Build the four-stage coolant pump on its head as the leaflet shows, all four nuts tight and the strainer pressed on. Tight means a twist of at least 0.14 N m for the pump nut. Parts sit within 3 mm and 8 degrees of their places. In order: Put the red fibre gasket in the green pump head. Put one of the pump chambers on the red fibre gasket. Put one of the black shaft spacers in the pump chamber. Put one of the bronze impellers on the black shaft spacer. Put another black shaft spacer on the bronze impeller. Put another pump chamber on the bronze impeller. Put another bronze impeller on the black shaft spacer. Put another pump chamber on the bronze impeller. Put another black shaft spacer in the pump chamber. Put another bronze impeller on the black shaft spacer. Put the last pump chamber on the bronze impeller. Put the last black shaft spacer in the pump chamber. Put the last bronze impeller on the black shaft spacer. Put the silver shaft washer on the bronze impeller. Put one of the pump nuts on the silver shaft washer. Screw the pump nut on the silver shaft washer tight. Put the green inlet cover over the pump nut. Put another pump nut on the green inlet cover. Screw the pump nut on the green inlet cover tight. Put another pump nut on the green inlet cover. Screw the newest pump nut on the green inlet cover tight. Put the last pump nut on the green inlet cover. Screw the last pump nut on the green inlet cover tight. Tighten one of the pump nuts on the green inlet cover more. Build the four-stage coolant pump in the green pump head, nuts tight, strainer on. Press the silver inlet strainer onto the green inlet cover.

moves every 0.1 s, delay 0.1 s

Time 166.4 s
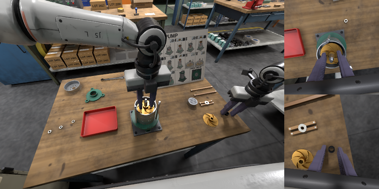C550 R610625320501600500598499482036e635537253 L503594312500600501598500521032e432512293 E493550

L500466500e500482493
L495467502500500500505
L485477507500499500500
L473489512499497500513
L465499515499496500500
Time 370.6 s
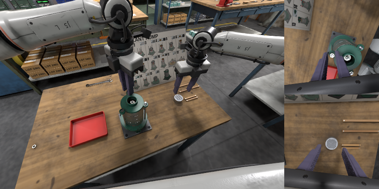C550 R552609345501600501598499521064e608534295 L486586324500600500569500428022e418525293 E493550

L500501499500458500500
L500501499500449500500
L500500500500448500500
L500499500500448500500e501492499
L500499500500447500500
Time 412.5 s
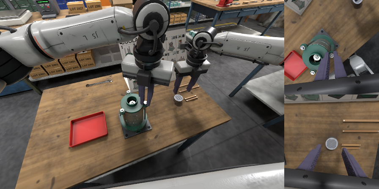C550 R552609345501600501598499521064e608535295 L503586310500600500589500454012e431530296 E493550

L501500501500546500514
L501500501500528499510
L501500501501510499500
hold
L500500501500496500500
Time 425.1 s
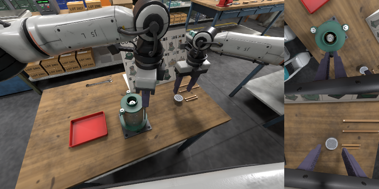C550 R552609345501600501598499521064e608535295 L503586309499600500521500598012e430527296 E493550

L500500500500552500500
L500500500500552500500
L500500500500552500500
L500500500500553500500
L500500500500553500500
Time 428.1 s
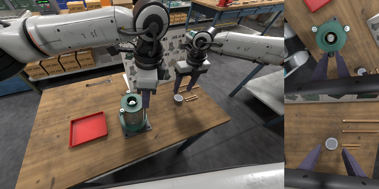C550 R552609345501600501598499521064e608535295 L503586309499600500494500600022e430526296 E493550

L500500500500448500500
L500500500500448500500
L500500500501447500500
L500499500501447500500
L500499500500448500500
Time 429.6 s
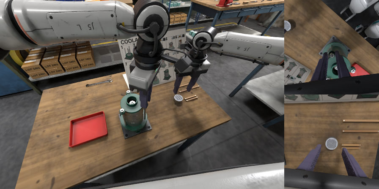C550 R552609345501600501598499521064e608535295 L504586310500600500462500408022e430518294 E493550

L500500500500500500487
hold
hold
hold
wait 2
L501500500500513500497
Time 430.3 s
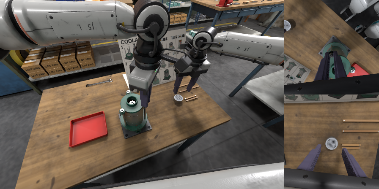C550 R552609345501600501598499521064e608535295 L503586309500600500462500408012e430518294 E493550

L501500500500534500500
L501500500500548499500
L501500500500552499500
L501500500500552500500
L501500500500552500500
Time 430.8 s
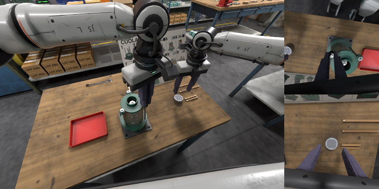C550 R552609345501600501598499521064e608535295 L504586309500600500414500449012e430521295 E493550

L501500500499552500500
L500500500499553500500
L500500500500553500500
L500500500500552499500
L500500500500552500500
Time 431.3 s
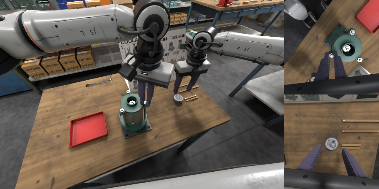C550 R552609345501600501598499521064e608535295 L503586309499600500411499545012e430524295 E493550

L500500500500553500500
L500500500499553500500
L500500500499552500500
L500500500500552500500
L500500501500553500500
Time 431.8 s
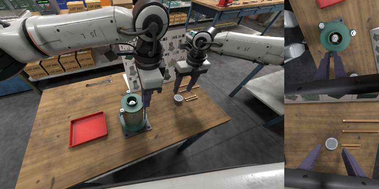C550 R552609345501600501598499521064e608535295 L503586309499600500500500600012e430527296 E493550

L500500501500553500500
L500500501500552500500
L500501501500552500500
L500501500500552500500
L500501500500552500500
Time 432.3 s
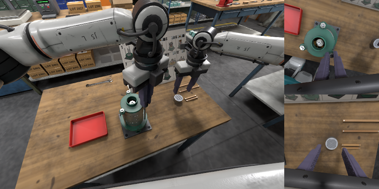C550 R552609345501600501598499521064e608535295 L503586309500600500579500561012e430529296 E493550

L500500501500553500497
L500500501500553500497
L500500501500552500500
L500500501500552500500
L501500501500553500500
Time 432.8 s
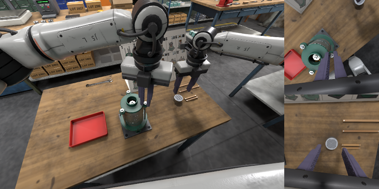C550 R552609345501600501598499521064e608535295 L503586310500600500594500466012e430531296 E493550

L501500501500541500515
L501500501501519500510
hold
L500500500500500500500
hold
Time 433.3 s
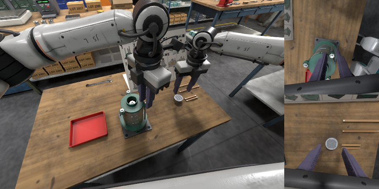C550 R552609345501600501598499521064e608535295 L503586310500600500560500420027e431531296 E493550

hold
L500500499500488500500
L500499499500467500500
L500499500500452500500
L500500500500448500500
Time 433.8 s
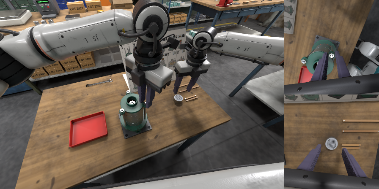C550 R552609345501600501598499521064e608535295 L503586310500600500577500437022e431531296 E493550

L500501500500447500500
L500500500500447500500
L499500500500448500500
L499500500500448500500
L500500500500447500500
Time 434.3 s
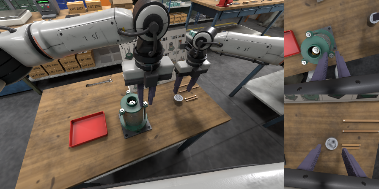C550 R552609345501600501598499521064e608535295 L503586310500600500595500531022e430529296 E493550

L501500500501447500500
L501500500501448500500
L500500500500448500500
L500500500500447499500
L500500500500447500500
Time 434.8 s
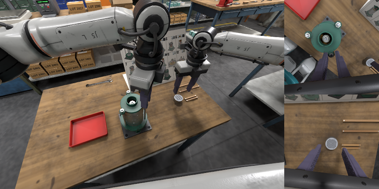C550 R552609345501600501598499521064e608535295 L503586309499600500524500597022e430527296 E493550

L500500499500448500500
L500500500501448500500
L500500500501448500500
L500500500500447500500
L500500500500447500500
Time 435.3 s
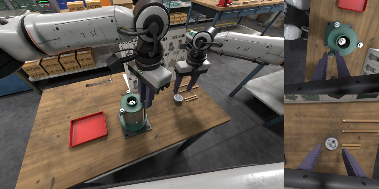C550 R552609345501600501598499521064e608535295 L503586309499600500431499572022e430525296 E493550

L500500500500448500500e498491498
L500500500500448500500
L499500501500447500500
L500500501501448500500
L500500500501448500500
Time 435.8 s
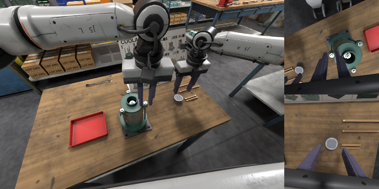C550 R552608345501600501598499521064e608535295 L504586309500600499402499480022e430521295 E493550

L500500499500448500500
L500500500500447500500
L500500501500459500500
L500500500500481500500
L500500500
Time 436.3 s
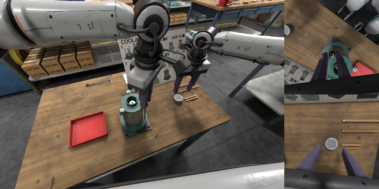C550 R552608345501600501598499521064e608535295 L504586310500600500458500409022e430517294 E493550

hold
hold
L500500500500500500487
hold
hold
hold
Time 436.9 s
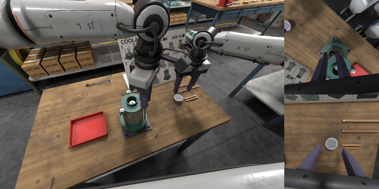C550 R552608345501600501598499521064e608535295 L503586309500600500462500408014e430517294 E493550

hold
hold
L500500501500512500497
L500500501500534500497
L500500501500548500497
L500500500500552500497
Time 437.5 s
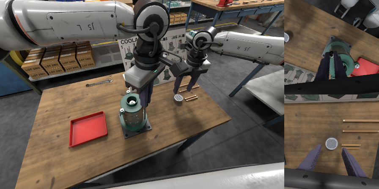C550 R552608345501600501598499521064e608535295 L503586309499600500426499433012e430519295 E493550

L500500500500552500500
L500500500500552500500
L500500500500553500497
L500500500499553500497
L500500500499552500497
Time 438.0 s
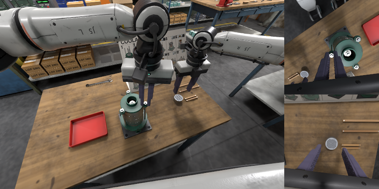C550 R552608345501600501598499521064e608535295 L503586309499600500401499517012e430522295 E493550

L500500500500552500500
L501500500500553500500
L501500500500553500500
L501500500500552500500
L501500500499552500500
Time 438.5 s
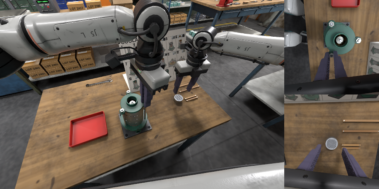C550 R552608345501600501598499521064e608535295 L503586309499600500461499592012e430525296 E493550

L500500500499553500500
L500500500500553499500
L500500500500552499500
L500500500500552500500
L500500500500553501500
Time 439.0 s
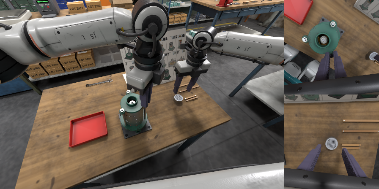C550 R552608345501600501598499521064e608535295 L503586309500600501565500576012e430528296 E493550

L500500500500553501500
L500500500499552500500
L500500500499552500500
L500500500500552500500
L500500500500553500500
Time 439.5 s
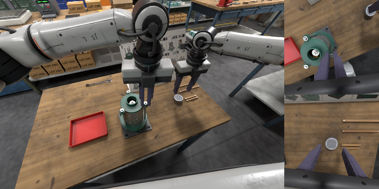C550 R552608345501600501598499521064e608535295 L503586309500600500600500496012e430530296 E493550

L500500500500553500500
L500499500500552500500
L500499500500540500510
L500499500500519500500
L500499500500505500500
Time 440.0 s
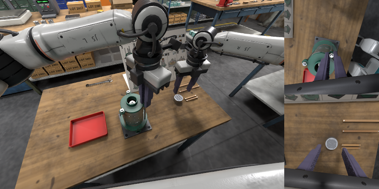C550 R552608345501600501598499521064e608535295 L503586309500600500562500421012e430531296 E493550

hold
L500500500500488500500
L500501500500466500500
L500501500500452500500
L500500500500448500500
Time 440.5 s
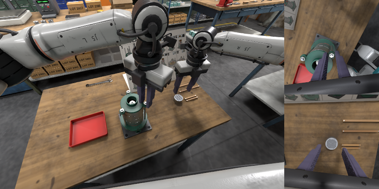C550 R552608345501600501598499521064e608535295 L503586310500600500588500453022e430531296 E493550

L500500500500448500500
L500500500500448500500
L500500500500447500500
L500500500500447500500
L500500500500448500500
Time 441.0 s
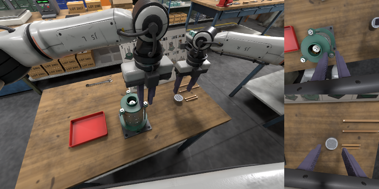C550 R552608345501600501598499521064e608535295 L503586309500600500591500541022e430529296 E493550

L500500500500448500500
L500501501500447500500
L500501501500447500500
L500500500500448500500
L500500500501448500500
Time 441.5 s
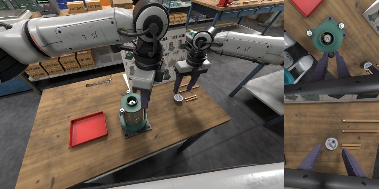C550 R552608345501600501598499521064e608535295 L503587309499600500514500599022e430528296 E493550

L500500500501447500500
L500500500500447500500
L500500500500448500500
L500500500500448500500
L500500500500448500500
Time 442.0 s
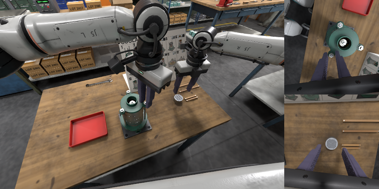C550 R552608345501600501598499521064e608535295 L503587309499600500418499557022e430525296 E493550

L500499500501447500500
L501499500501447500500
L501500499500448500500
L500501499500448500500
L500500500500447500500
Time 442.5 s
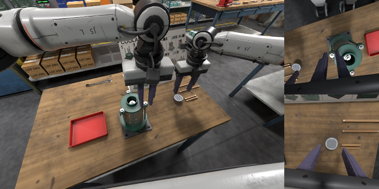C550 R552608345501600501598499521064e608535295 L504587309499600500404499471022e430522295 E493550

L500500500500447500500
L500500500500448500500
L500500500501460500500
L499500500500481500500
hold
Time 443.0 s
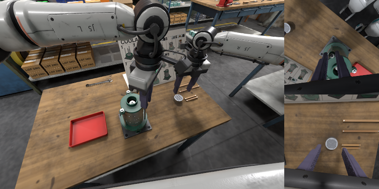C550 R552608345501600501598499521064e608535295 L504587309500600500461500408022e430519294 E493550

L500500500
hold
L500500500500500500485
L500500500
hold
hold
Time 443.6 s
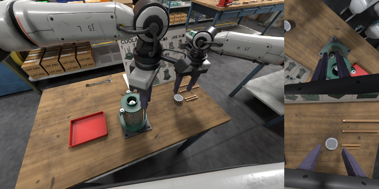C550 R552608345501600501598499521064e608535295 L504587309500600500462500408013e430519294 E493550

hold
hold
L500500500500511500500
L500500501500530500500
L500500501500543500500
L500500501500547500500
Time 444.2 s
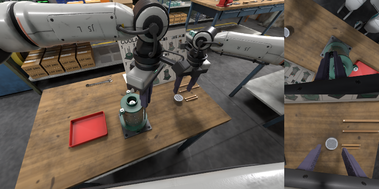C550 R552608345501600501598499521064e608535295 L504587309500600500443500418012e430520295 E493550

L500500501500548500500
L500500501500548500500
L500500501500548500500
L500500501500548500500
L500500501500548500500
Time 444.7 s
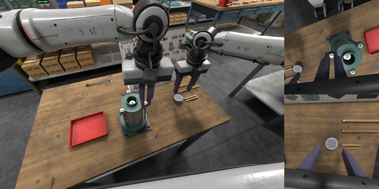C550 R552608345501600501598499521064e608535295 L503587309499600499400499494012e430523295 E493550

L500500501500548500500
L500500501500548500500
L501500500500548500500
L501500500500537500500
L501500500500518499500
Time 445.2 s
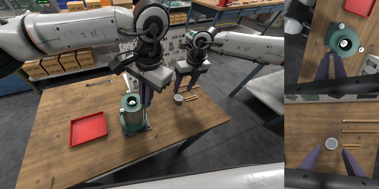C550 R552608345501600501598499521064e608535295 L503587309499600500434499575012e430526296 E493550

hold
hold
L501500500500511500500
L501500501500520500500
L501499501500523500500
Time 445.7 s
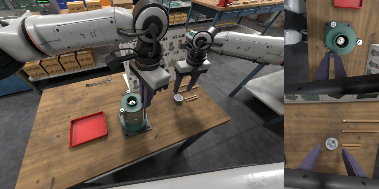C550 R552608345501600501598499521064e608535295 L503587309499600500455500589012e430526296 E493550

L501499500500522500500
L500499500500514500500
hold
hold
hold
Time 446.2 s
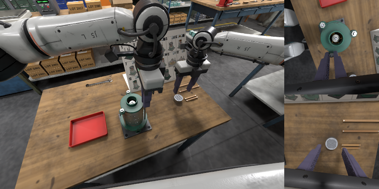C550 R552608345501600501598499521064e608535295 L503587309499600500478500598013e430527296 E493550

hold
hold
hold
L499498500500501500500
hold
hold
L499498500500501500515
L499498500500501500510
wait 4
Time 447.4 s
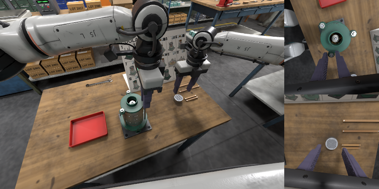C550 R552608345501600501598499521064e608535295 L503586309500600500479500598023e430527296 E493550

L500499500
L500495500
L500490499
L498486499
L494487498500498500500
L490492497500496500500
